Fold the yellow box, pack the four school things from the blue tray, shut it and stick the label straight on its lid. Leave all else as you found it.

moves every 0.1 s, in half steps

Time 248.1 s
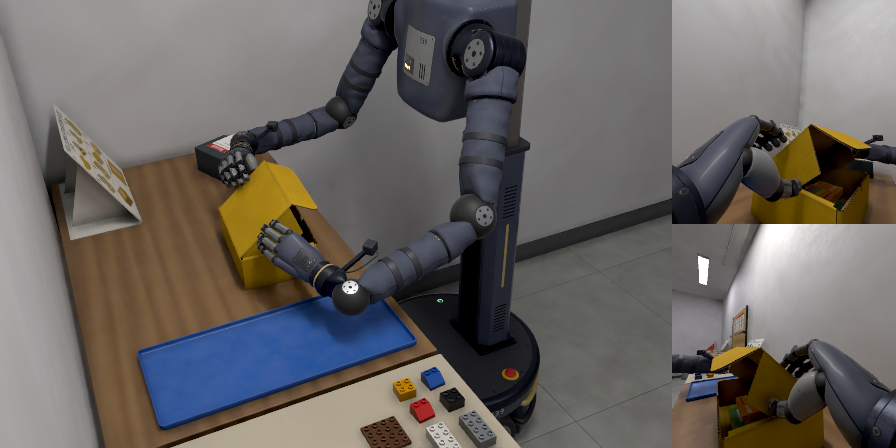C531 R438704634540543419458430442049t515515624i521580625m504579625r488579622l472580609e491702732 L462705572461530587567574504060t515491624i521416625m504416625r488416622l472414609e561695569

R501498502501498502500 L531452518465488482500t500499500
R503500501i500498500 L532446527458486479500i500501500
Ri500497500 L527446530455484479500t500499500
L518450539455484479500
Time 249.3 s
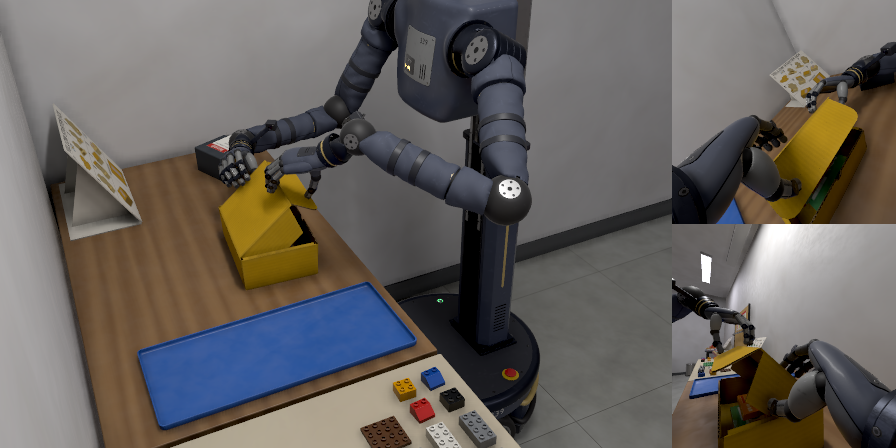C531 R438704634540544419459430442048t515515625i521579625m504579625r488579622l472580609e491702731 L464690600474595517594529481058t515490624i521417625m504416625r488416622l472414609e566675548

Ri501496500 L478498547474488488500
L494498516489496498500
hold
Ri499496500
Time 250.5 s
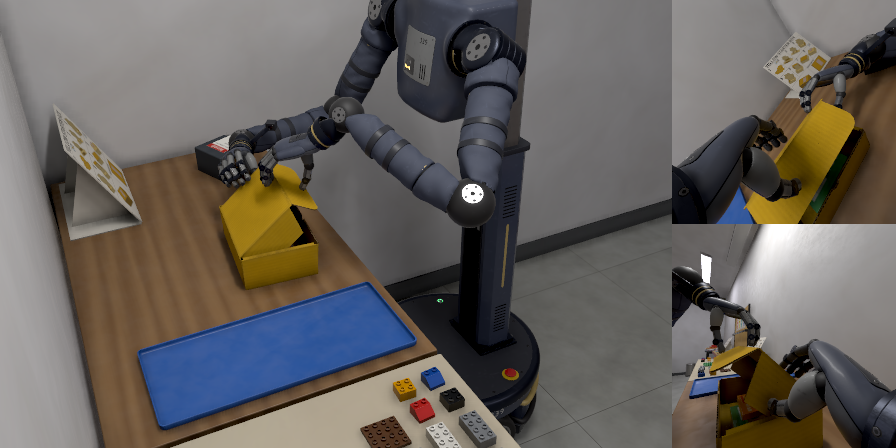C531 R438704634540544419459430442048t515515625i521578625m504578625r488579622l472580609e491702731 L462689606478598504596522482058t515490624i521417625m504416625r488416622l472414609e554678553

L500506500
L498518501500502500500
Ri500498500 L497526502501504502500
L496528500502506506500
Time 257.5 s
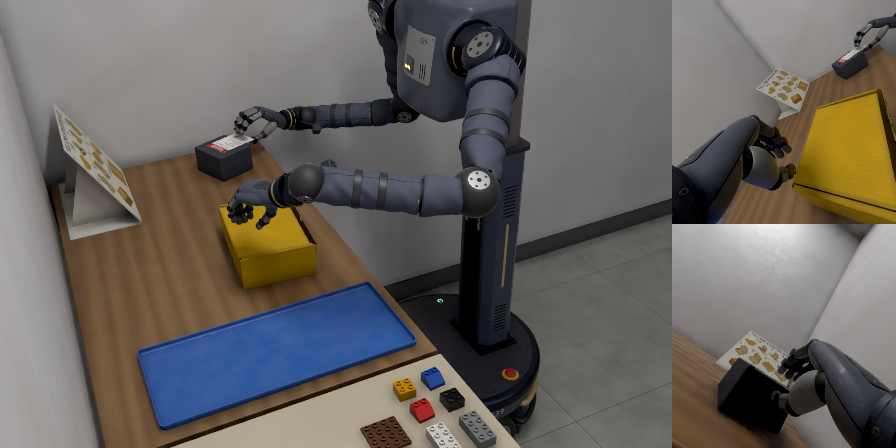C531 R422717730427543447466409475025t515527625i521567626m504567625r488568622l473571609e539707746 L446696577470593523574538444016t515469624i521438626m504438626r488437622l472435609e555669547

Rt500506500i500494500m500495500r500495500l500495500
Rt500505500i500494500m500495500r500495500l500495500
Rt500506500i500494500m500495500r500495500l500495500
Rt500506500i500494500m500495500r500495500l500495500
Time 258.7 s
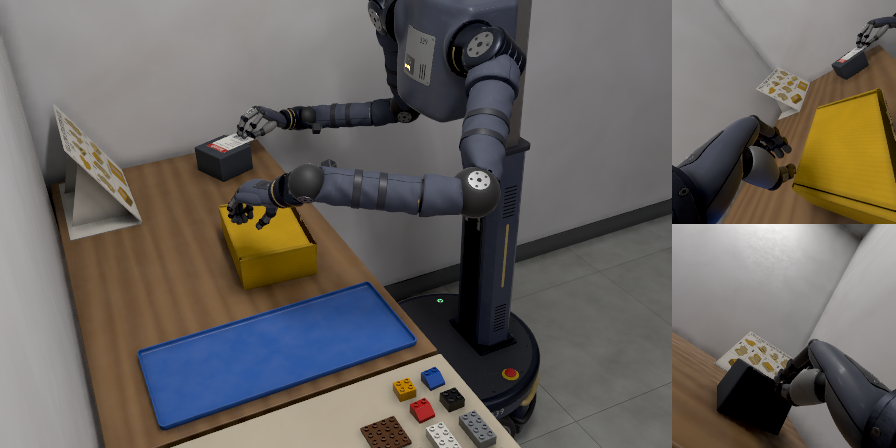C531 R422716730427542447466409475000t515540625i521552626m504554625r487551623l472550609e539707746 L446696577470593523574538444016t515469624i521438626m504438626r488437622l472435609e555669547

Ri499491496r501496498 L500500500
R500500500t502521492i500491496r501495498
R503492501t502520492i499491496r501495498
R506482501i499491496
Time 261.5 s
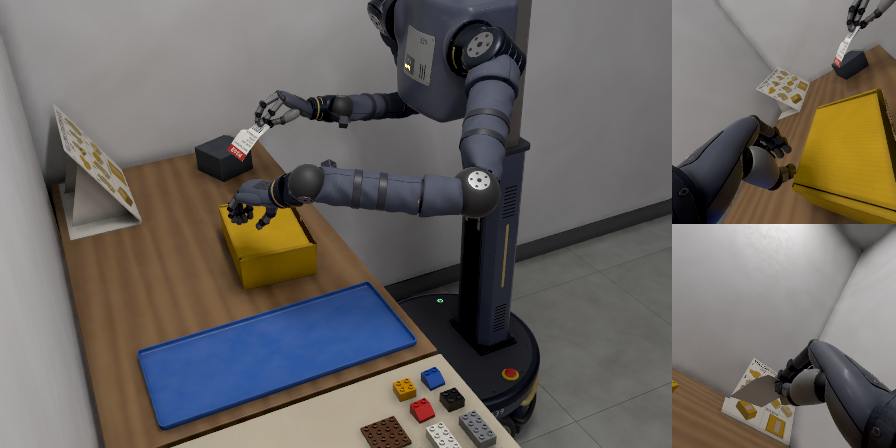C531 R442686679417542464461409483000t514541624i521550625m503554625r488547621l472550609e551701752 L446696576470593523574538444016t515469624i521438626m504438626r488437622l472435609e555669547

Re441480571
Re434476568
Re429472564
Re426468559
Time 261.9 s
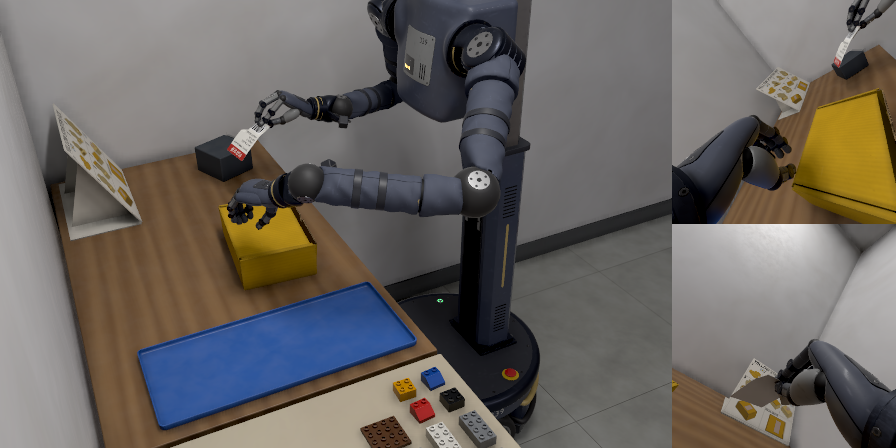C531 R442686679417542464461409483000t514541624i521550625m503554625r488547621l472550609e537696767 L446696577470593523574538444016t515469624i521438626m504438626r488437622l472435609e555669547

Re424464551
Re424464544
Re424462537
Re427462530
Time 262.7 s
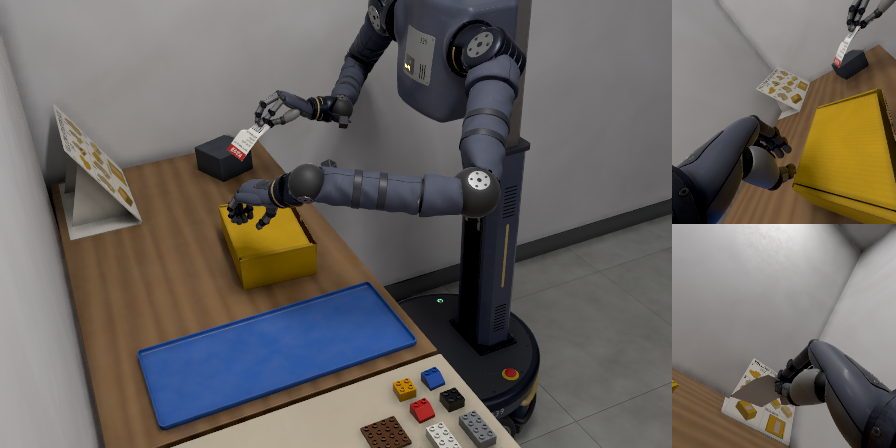C531 R442686679417542464461409483000t514541624i521550625m503554625r488546621l472550609e505680780 L446696577470593523574538444016t515469624i521438626m504438626r488437622l472435609e555669547

Re443466503
Re448468500
Re448468497
Re452470495
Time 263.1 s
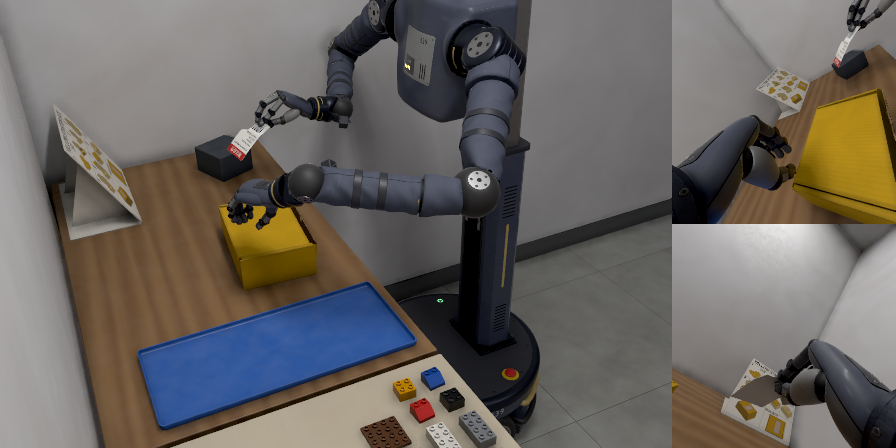C531 R442686679417542464461409483000t515541625i521550625m504554625r488546621l472550609e494673781 L446696577470593523574538444016t515469624i521438626m504438626r488437622l472435609e555669547

Re456470495
Re460472493
Re461474492
Re463474490
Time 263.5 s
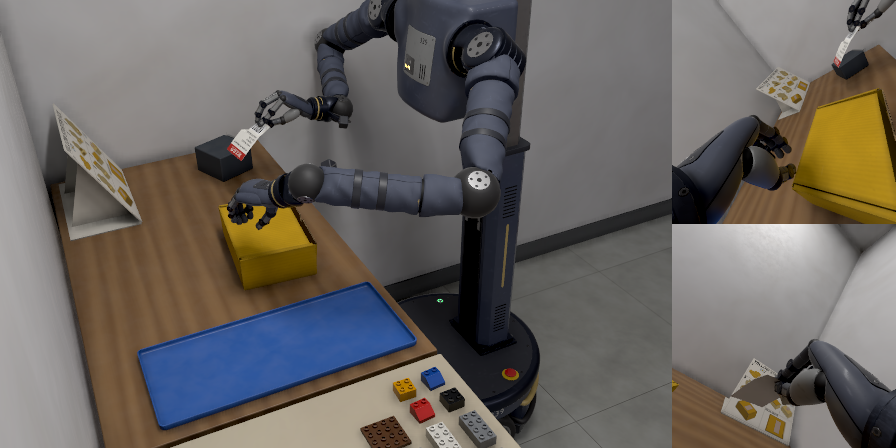C531 R442686679417542464461409483000t515541625i521550625m504554625r488546621l472550609e485667779 L446696577470593523574538444016t515469624i521438626m504438626r488437622l472435609e555669547

R500500493e466484484
R505502459500506500500e474534455
R511504421500510500500
R514504403502510499500
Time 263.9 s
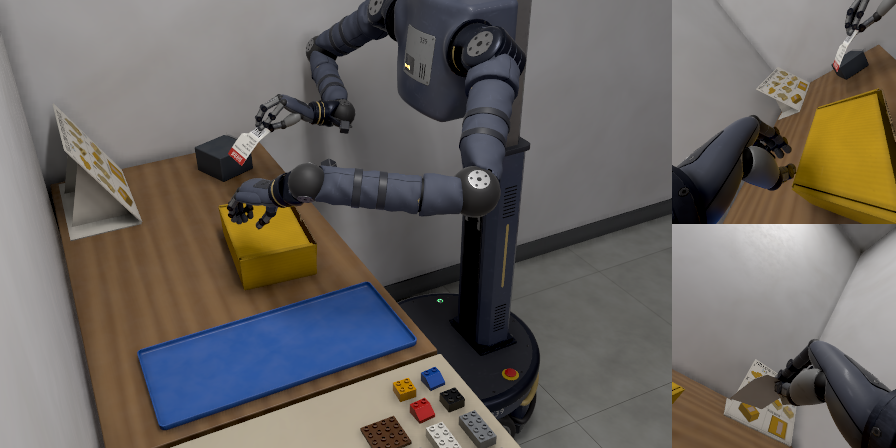C531 R443686671415542467461409485000t515541625i521550625m504554625r488546621l472550609e479673769 L446696577470593523574538444016t515469624i521438626m504438626r488437622l472435609e555668547

R516506402502510499500
R517506404500512500500
R518504405500512500500e497564381
R517504404500510500500e499550380
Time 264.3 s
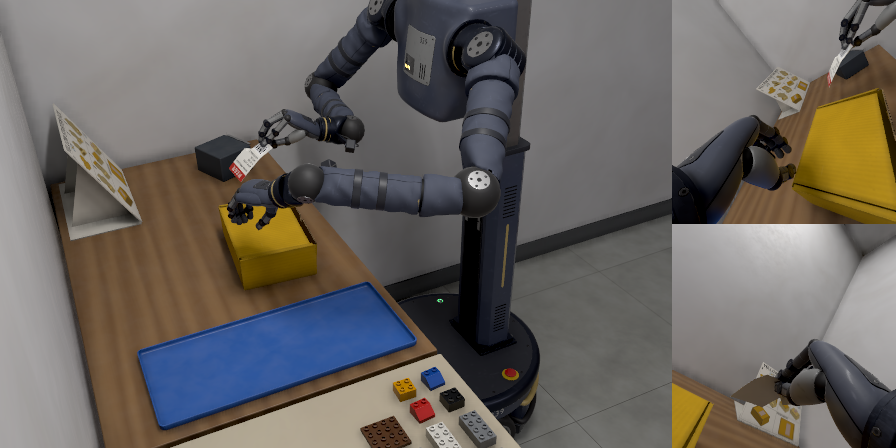C531 R447687650413543475459410488000t515541625i521550625m504554625r488546621l472550609e478690744 L446696577470593523574538444016t515469624i521438626m504438626r488437622l472435609e555669547

R514504403500510500500e507540381
R513504401500510500500e514530382
R514504403500510500500e520522383
R514504403500510500500e524514385
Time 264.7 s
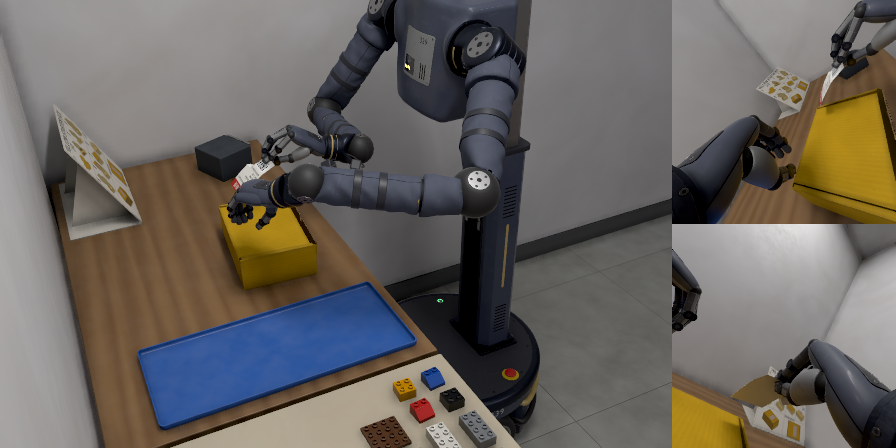C531 R450688629411542482459409491000t515541625i521550625m504554625r488546621l472550609e481697718 L446696577470593523574538444016t515469624i521438626m504438626r488437622l472435609e555669547

R512504404500510500500e526504388
R512504404500510500500e530496391
R512508411499510498500e524486397
R507518444499506498500e515488434
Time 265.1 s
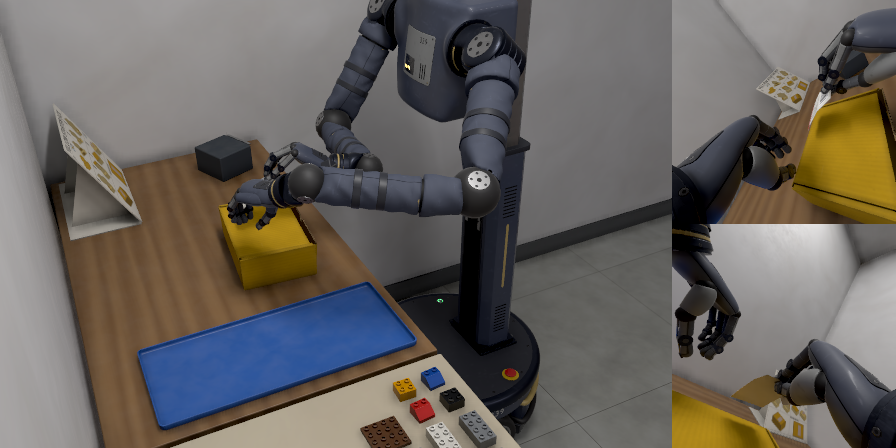C531 R453690609410542490458409495000t515541625i521550625m504554625r488546621l472550609e487696694 L446696577470593523574538444016t515469624i521438626m504438626r488437622l472435609e555669547

R500528478e509496477
R496522498
hold
R501502502
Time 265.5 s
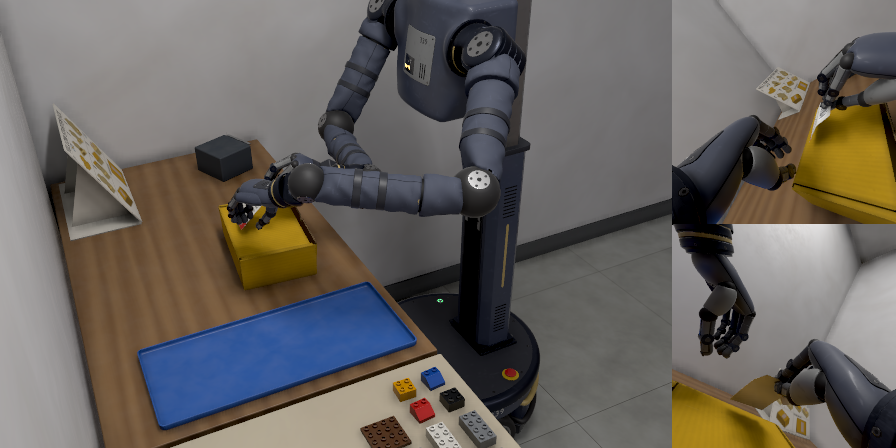C531 R453694606410543490458409495000t515541625i521550625m504554625r488546621l472550609e489696691 L446696577470593523574538444016t515469624i521438626m504438626r488437622l472435609e555668547

hold
hold
hold
R499498503
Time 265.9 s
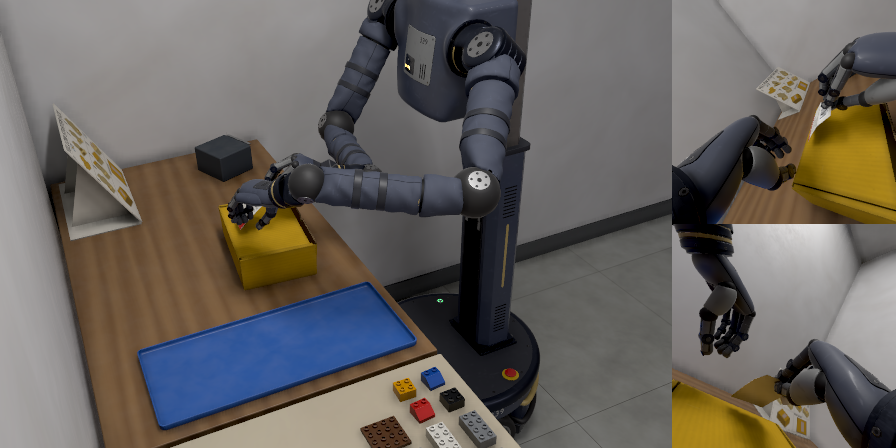C531 R453694606410543490458410495000t515541625i521550625m504554625r488546621l472550609e489696691 L446696577470593523574538444016t515469624i521438626m504438626r488437622l472435609e555669547

hold
hold
hold
R498510501
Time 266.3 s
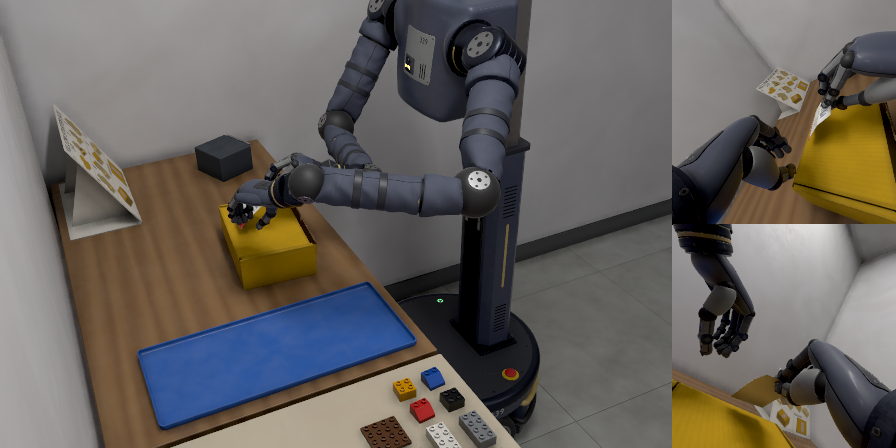C531 R453694606410543490458410495000t515541625i521550625m504554625r488546621l472550609e488696691 L446696577470593523574538444016t515469624i521438626m504438626r488437622l472435609e555669547

R498522501
R500528500
R504528500
R508526502
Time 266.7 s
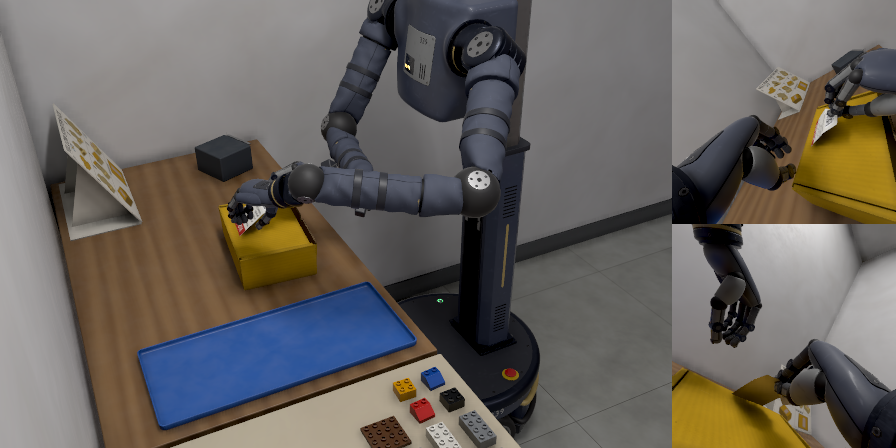C531 R453700606410543490458410495000t515541625i521550625m504554625r488546621l472550609e490697692 L446696577470593523574538444016t515469624i521438626m504438626r488437622l472435609e555668547

R512524504
R513526506
R514526503
R511526502e506504498
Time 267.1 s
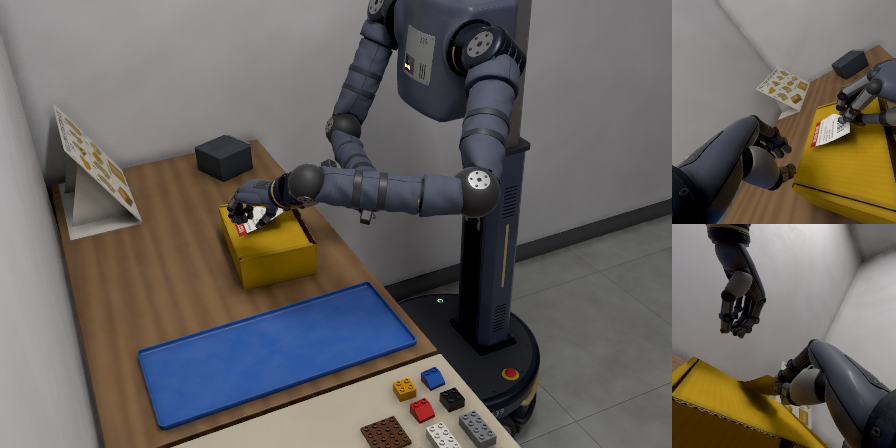C531 R456705607410543490458410495000t515541625i521550625m504554625r488546621l472550609e493699692 L446696577470593523574538444016t515469624i521438626m504438626r488437622l472435609e555668547

R509526504
R508524505
R509522504t506520492i499493497m500496498 L497502507
R505516504 L484514534500506500500
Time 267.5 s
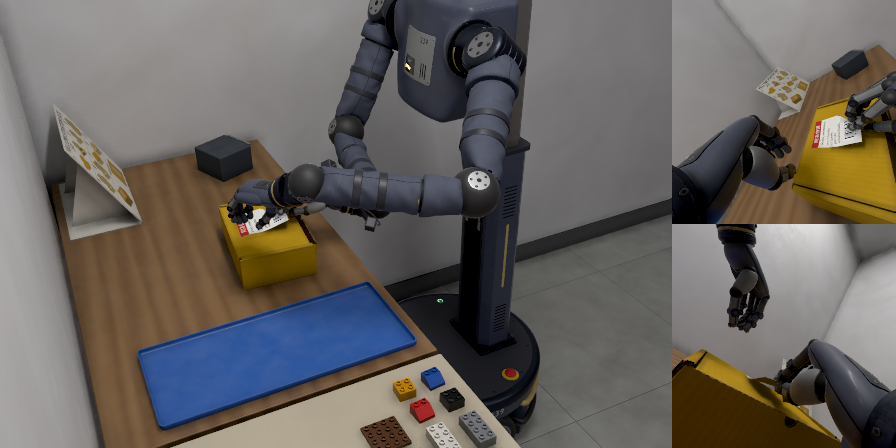C531 R458710607410542490458409495000t515541624i521550625m504555625r488547621l472550609e495700692 L445696578470593523574538444016t515469624i521438626m504438626r488437622l472435609e554669547

L467528567500510500500
L458534584500512500500
L460534585500512500500
L463532583498512501500
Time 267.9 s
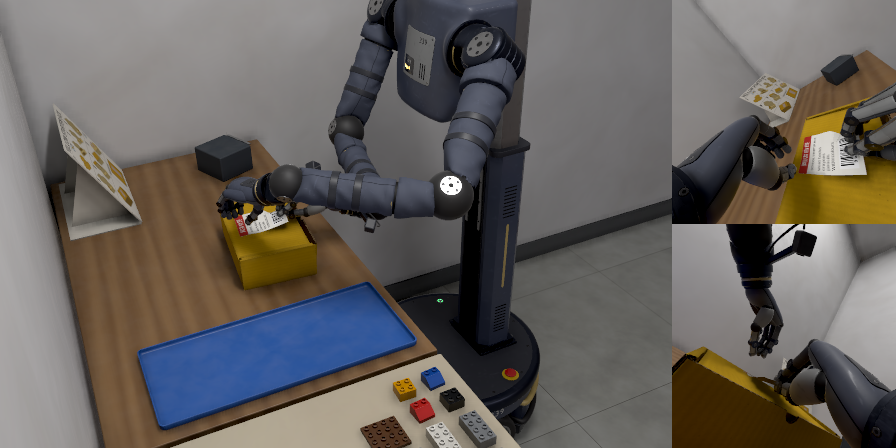C531 R458711608410542490458409495000t515541625i521550625m504555625r488547621l472550609e495700692 L436705598473593526568538437016t515469624i521438626m504438626r488437622l472435609e541675556

R500500500 L468530575498512501500
L480516546
L492506517
Rt505520492i499494497r500498499
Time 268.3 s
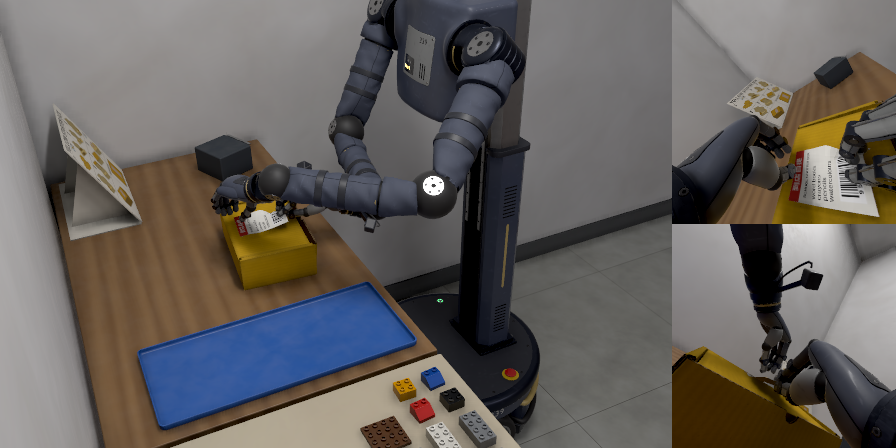C531 R458711608410543490458410495000t515541625i521550625m504554624r488548621l472550609e495700692 L433707604474593527565537434016t515469624i521438626m504438626r488437622l472435609e537676559

hold
hold
Ri500494497r501497499 L500498500
hold
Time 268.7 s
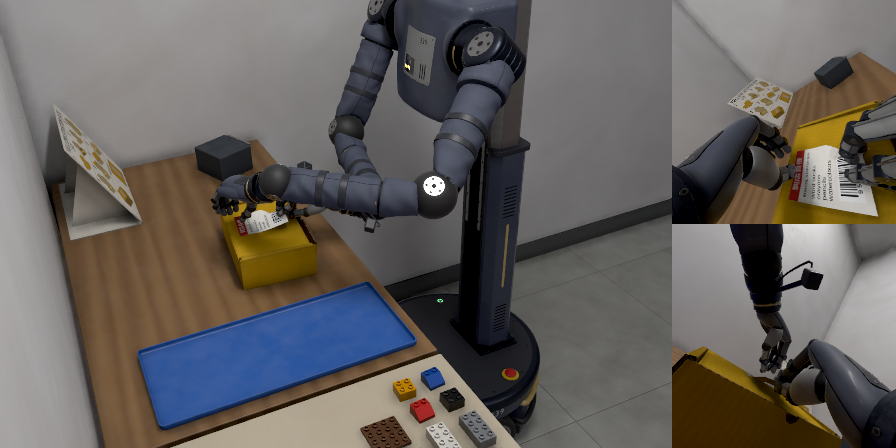C531 R458711608410543490458410495000t515541625i521550625m504554624r488547621l472550609e495700692 L433707604474593527566538434016t515469624i521438626m504438626r488437622l472435609e537676559

L500496500
hold
hold
hold
L496512500
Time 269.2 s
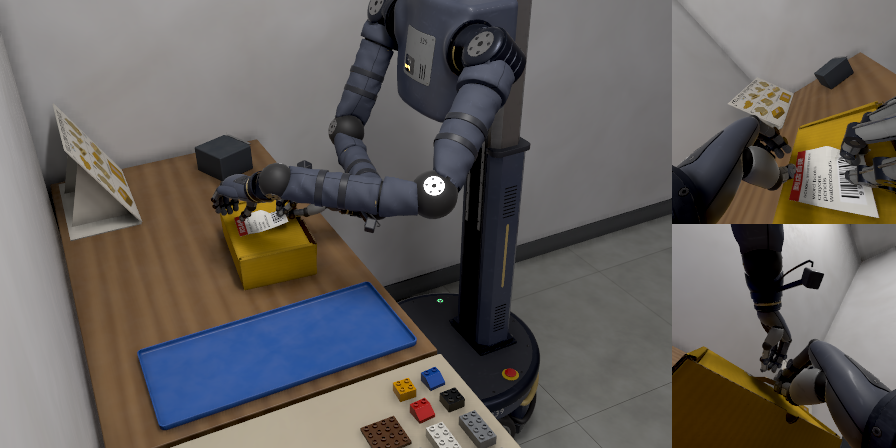C531 R458711608410543490458410495000t515541625i521550625m504554624r488547621l472550609e495700692 L433706604473593527566538435016t515469624i521438626m504438626r488437622l472435609e537676559

L492522503
L492522505
L493516504
L498516501
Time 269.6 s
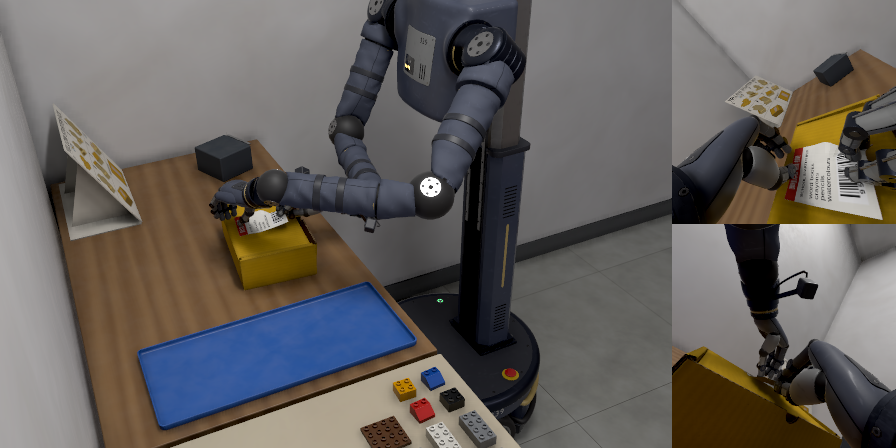C531 R458711608410543490458410495000t515541625i521550625m504554624r488547621l472550609e495700692 L431711604473593527566538435016t515469624i521438626m504438626r488437622l472435609e536678561

L500514500
Rt504520492i499493496m500497499r500498498
hold
L499510503t498502501
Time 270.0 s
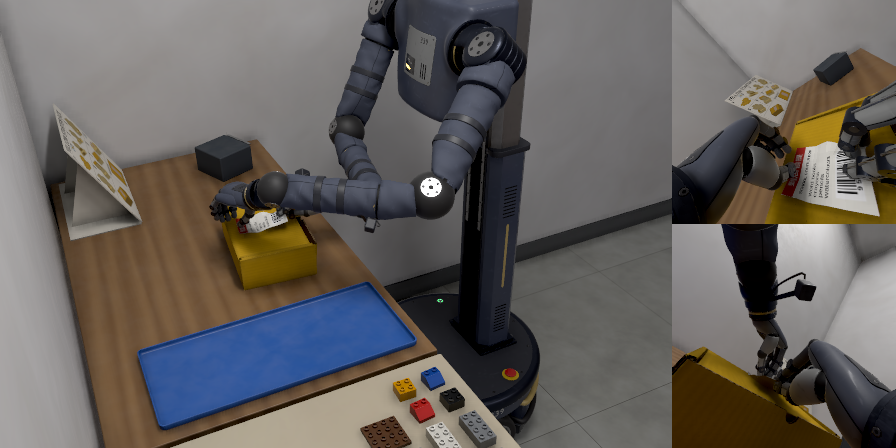C531 R458711608410543490458409495000t516541625i522551626m504553624r488546620l472550609e495700692 L431711604473593527566538435014t516467624i521438626m504438626r488437622l472435609e536678562

hold
L499508503t498503501
L500502504
L506494506t498504501e505494492
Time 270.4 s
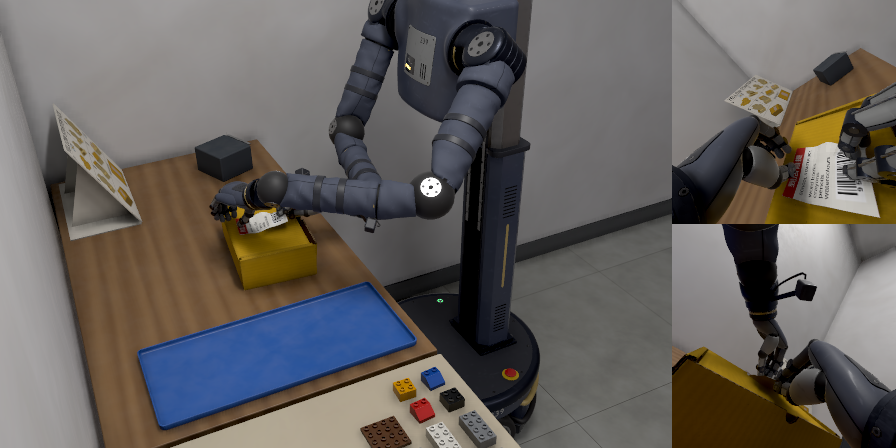C531 R458711608410543490458410495000t516541625i522551626m504553624r487546620l472550609e495700692 L431711604473593527566538435014t515467624i521438626m504438626r488437622l472435609e536678562

R498502501 L523492509t498504500e518496484
L541494512t500502500e534502478
Rt503520492i499493496m500498499r501497499 L545502514t501499500e536506482
R497500499 L535504511t501498500
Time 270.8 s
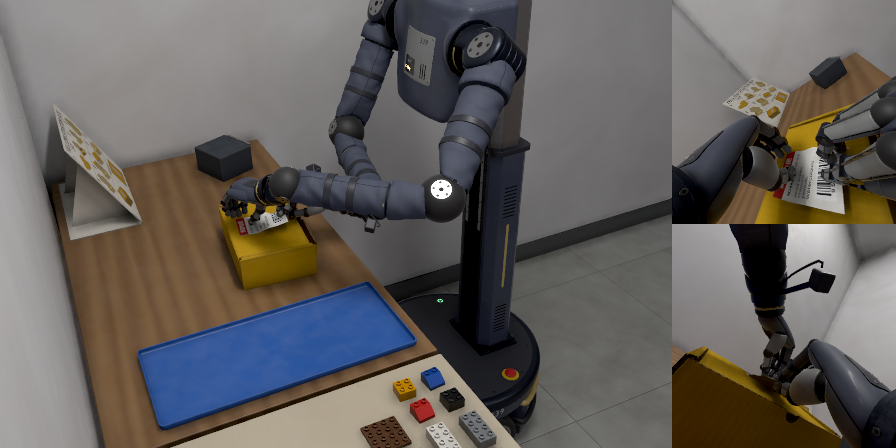C531 R458711608410543490458410495000t516541625i521551626m504553624r487546620l472550609e495700692 L438710607473593526566538435017t514471625i521438626m504438626r488437622l472435609e542678558

R497502499 L519510507
L507514503
L503514501t503502500
hold
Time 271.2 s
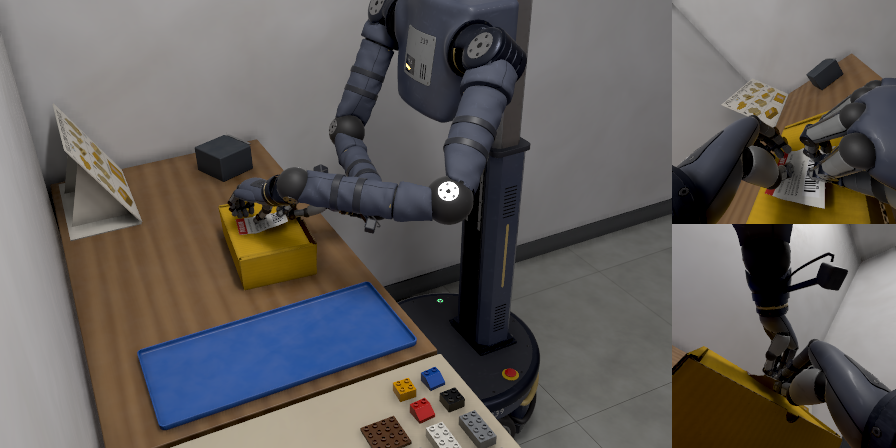C531 R458711608410543490458410495000t516541625i521551626m504553624r488546621l472550609e495700692 L441711607473593526565538435012t513465624i521438626m504438626r488437622l472435609e544678557

Lt504505501
hold
Rt501515495i499494498m500499500 Lt504507502
Rt500505498i500498499m500499500r500499500 Lt505507502
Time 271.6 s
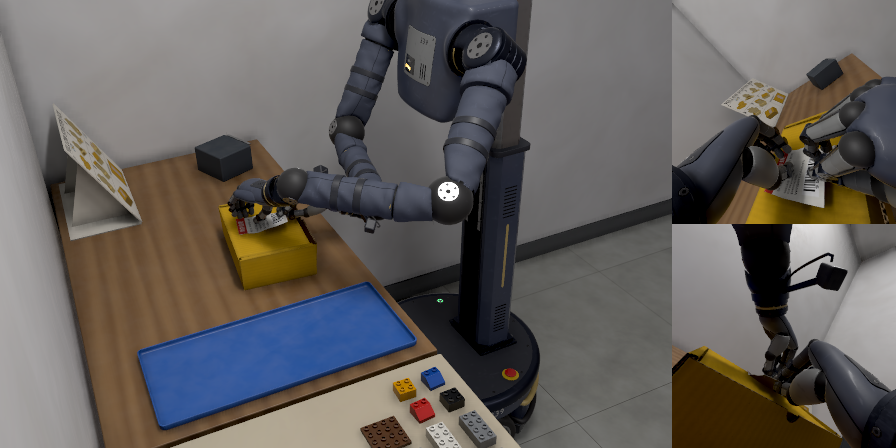C531 R458711608410543490458410495000t516540625i521551626m504553624r488546620l472550609e495700692 L441711607473593526565538435012t513465623i521438626m504438626r488437622l472435609e544678557

Rt500499500i500501500m500501500r500501500l500501500 Lt505508502
Rt500498500i500502501m500503500r500502500l500503500 Lt505509502
Rt500498500i500506502m500505500r500504500l500504500 Lt505509502
Rt500498499i500511502m500505500r500504500l500505500
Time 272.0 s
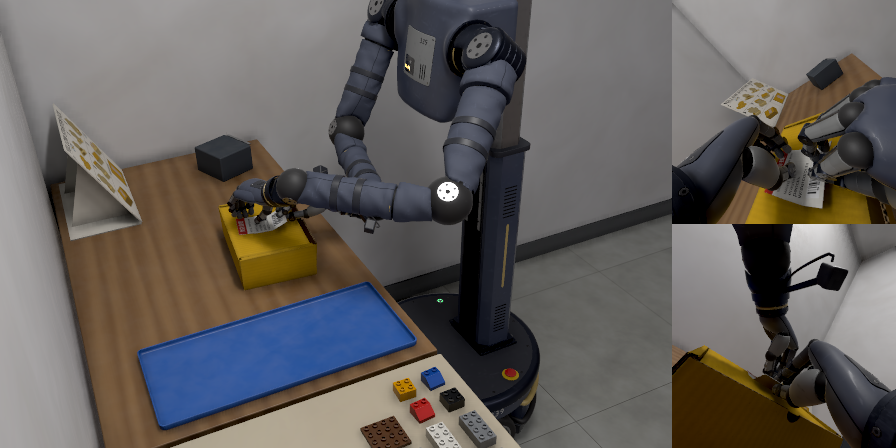C531 R457711608410543490458410495001t516536625i521551626m504555624r487549621l472552609e495700692 L441711607473593527565538435014t516467624i521438626m504438626r488437622l472435609e544679557

Rt500491499i500515501m500511501r500515500l500515500 Lt503508502
Rt499490499m500508501r500511500l500512500 Lt501508502
Rt499491499i500507499m500505501r500509500
Rt499492499i500502499r500505501l500503500 Lt499507502
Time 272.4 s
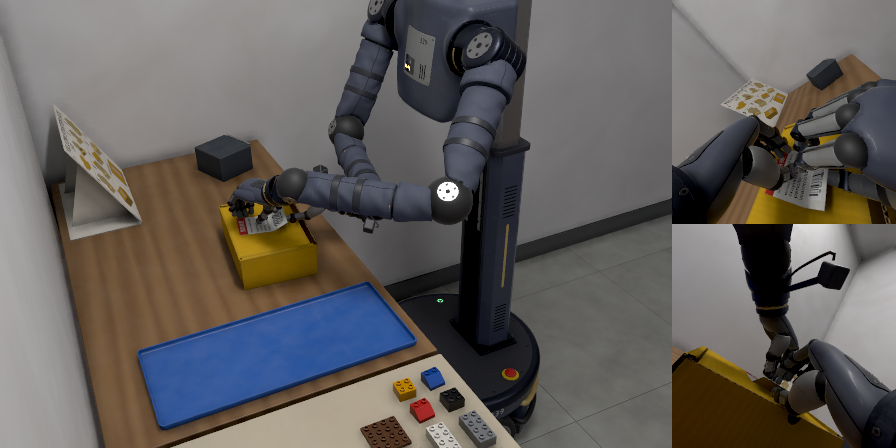C531 R457711608410542490458409495018t516531624i521565627m504564625r487561621l472565609e495700692 L441711608473593527565538435016t518469625i521438626m504438626r488437622l472435609e544678557

Ri500500499
Rt498493500 Lt498506501
Rr500501500
Lt497505501
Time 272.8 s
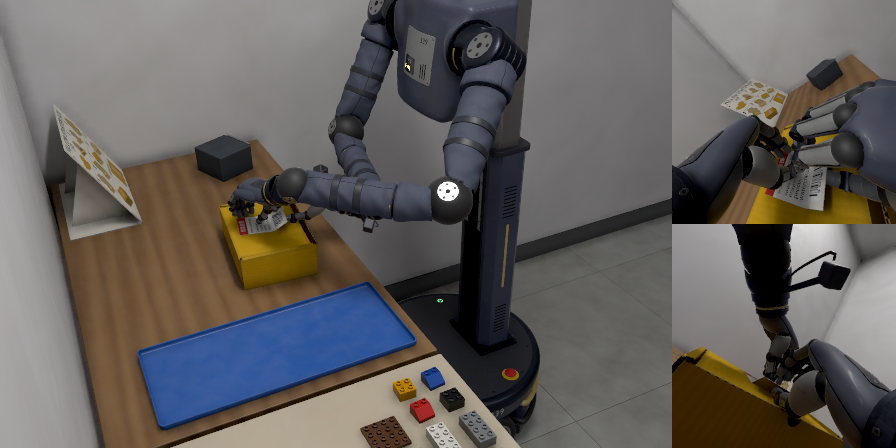C531 R457710608410543490458409496019t516530623i521565626m504564625r487565622l472566609e495700692 L441711608473593527565538435016t518470625i521438626m504438626r488437622l472435609e544678557

Rt498492502 Lt497505501
Lt496505501
R506506501t498492502
R512506504 Lt496505500
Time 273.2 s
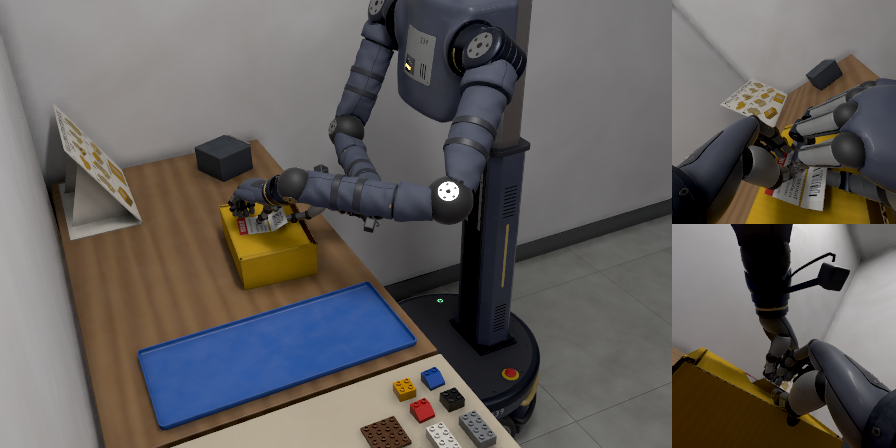C531 R457710608410543490458409495020t515529624i521565626m504564625r487565622l472566609e495700692 L441711608473593527566538435016t517469625i521438626m504438626r488437622l472435609e544678557

R521504508t498492501 Lt496505500
R533506510 Lt495505500
R542506514e513506506
R561512521e523514514
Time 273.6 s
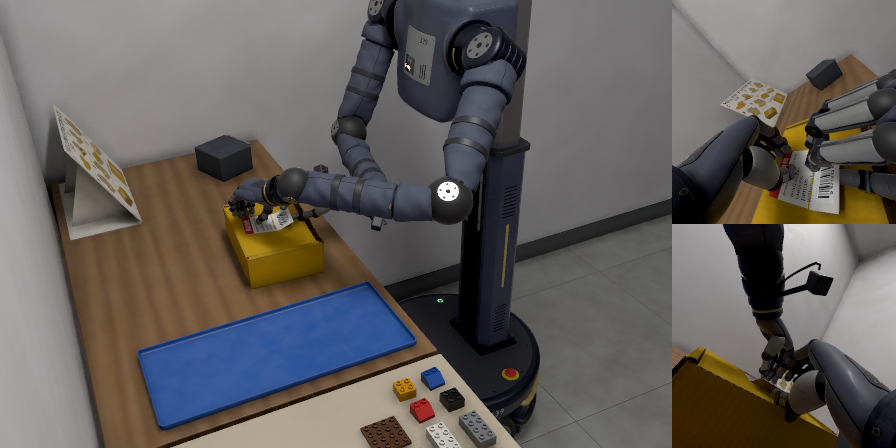C531 R463710610410542490458409496020t515530624i521565626m504564625r487565622l472566609e497701693 L441711608473593527566538435016t516470624i521438626m504438626r488437622l472435609e544678557

R569520527504496495500e545528530 Lt496504501
R554526525506488487500e545532552 Lt496504501
R523520521506480480500t500496501e527522561
R507520519508478476500t501503500e505514563
